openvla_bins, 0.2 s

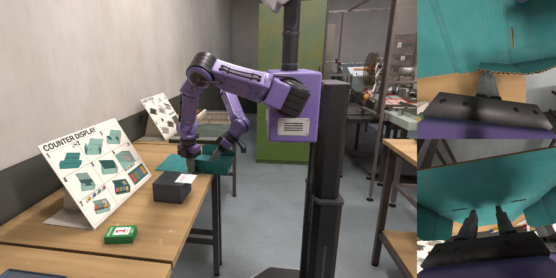R 22 92 1382, -62 73 30, -15 27 -95, 41. L -77 137 1265, 8 93 37, 84 14 -52, 0. Base. Camera 1374, -3 -96 -27

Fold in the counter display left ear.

129 127 131 128 128 128 108 128 129 129 128 114 123 0 128 128 128
